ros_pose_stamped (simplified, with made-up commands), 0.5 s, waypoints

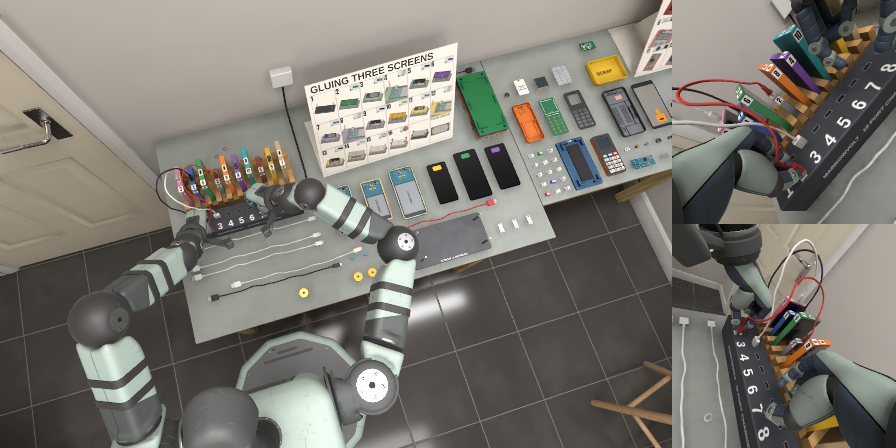R 560 -74 124, -10 14 -98, 82 57 0, 13, tips 12 22 104, 13 58 105, 6 37 63, -8 34 55. L 559 69 90, -2 -2 -100, -100 4 2, 0, tips 14 -32 104, 15 -46 105, 6 -38 52, -8 -36 47. Base. Camera 175 -150 1253, 25 -10 -96, -28 -96 2
right_pose: {position: {x: 0.5598, y: -0.0744, z: 0.1242}, orientation: {x: -0.463, y: -0.882, z: -0.039, w: 0.078}}
right_gripper: {position: 0.0131}
right_thumb: {thumb_x: 0.0123, thumb_y: 0.0215, thumb_z: 0.1041}
right_index: {index_x: 0.0128, index_y: 0.0579, index_z: 0.1050}
right_middle: {middle_x: 0.0055, middle_y: 0.0367, middle_z: 0.0625}
right_ring: {ring_x: -0.0082, ring_y: 0.0343, ring_z: 0.0549}
left_pose: {position: {x: 0.5590, y: 0.0693, z: 0.0901}, orientation: {x: 0.693, y: -0.721, z: 0.001, w: 0.012}}
left_gripper: {position: 0.0000}
left_thumb: {thumb_x: 0.0145, thumb_y: -0.0317, thumb_z: 0.1042}
left_index: {index_x: 0.0147, index_y: -0.0461, index_z: 0.1048}
left_middle: {middle_x: 0.0056, middle_y: -0.0378, middle_z: 0.0524}
left_ring: {ring_x: -0.0082, ring_y: -0.0357, ring_z: 0.0468}
base: {forward: 0.0000, left: 0.0000, turn_left: 0.000}

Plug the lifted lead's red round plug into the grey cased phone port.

right_pose: {position: {x: 0.5594, y: -0.0746, z: 0.1246}, orientation: {x: -0.463, y: -0.882, z: -0.039, w: 0.078}}
right_gripper: {position: 0.0132}
right_thumb: {thumb_x: 0.0123, thumb_y: 0.0224, thumb_z: 0.1041}
right_index: {index_x: 0.0125, index_y: 0.0571, index_z: 0.1050}
right_middle: {middle_x: 0.0057, middle_y: 0.0362, middle_z: 0.0623}
right_ring: {ring_x: -0.0082, ring_y: 0.0343, ring_z: 0.0550}
left_pose: {position: {x: 0.5774, y: 0.0706, z: 0.0929}, orientation: {x: 0.693, y: -0.721, z: 0.001, w: 0.011}}
left_thumb: {thumb_x: 0.0183, thumb_y: -0.0556, thumb_z: 0.0922}
left_index: {index_x: 0.0186, index_y: -0.0246, index_z: 0.0931}
left_ring: {ring_x: -0.0082, ring_y: -0.0357, ring_z: 0.0467}
base: {forward: 0.0000, left: -0.0001, turn_left: 0.000}
